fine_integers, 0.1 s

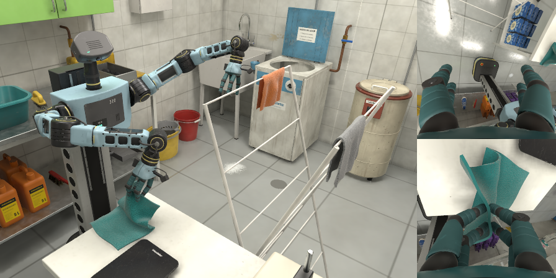R 530 -191 960, -17 -37 -91, 24 -91 33, 0, tips 18 -6 131, 19 10 132, -19 12 130, -19 -1 129. L 468 450 1155, 3 -33 -94, 22 -92 33, 112, tips 19 66 131, 19 -66 131, -19 -66 131, -19 66 131. Camera 1311 -775 1701, -54 69 -48, 78 62 2
53042,-19129,95985,27452,2903,-3078,0,1845,-581,13084,1857,1022,13157,-1857,1222,13002,-1857,-75,12918,46799,45015,115473,27826,3179,-162,11170,1857,6609,13105,1857,-6611,13103,-1857,-6611,13102,-1857,6613,13102

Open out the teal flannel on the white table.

52794,-21381,95228,26420,1731,-1848,45,1844,805,12380,1857,-1143,12100,-1857,-405,12210,-1857,1452,12037,46804,44997,115479,27831,3180,-160,11170,1857,6609,13105,1857,-6611,13103,-1857,-6611,13102,-1857,6613,13102
